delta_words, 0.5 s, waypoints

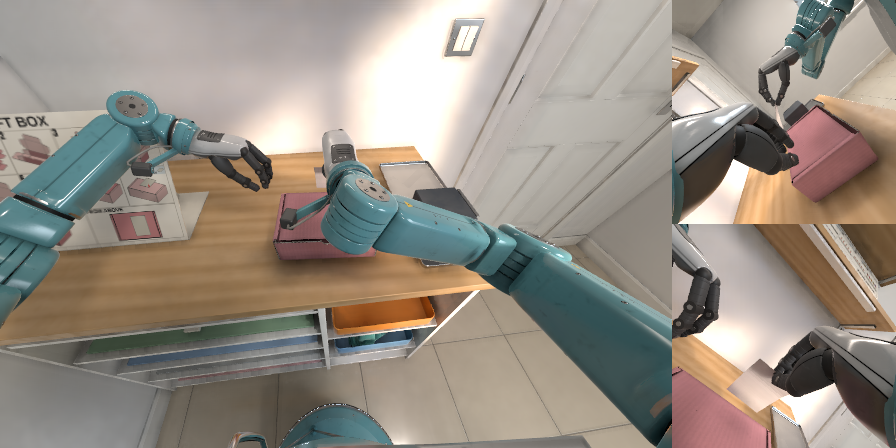R -5 252 383, -5 74 67, -4 -67 74, 0, tips 16 41 123, 20 51 124, 4 51 124. L -166 299 389, 42 91 2, -91 42 -4, 10, tips 15 -34 125, 21 -59 126, 4 -60 126. Base. Camera 451, 0 74 67, 100 0 0

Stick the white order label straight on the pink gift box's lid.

R left 1 down 1 near 1 cw 1 tipright 1t501512495i500489495m501496498 L right 0 close 1t500500500i500500500m500500500 B500500500
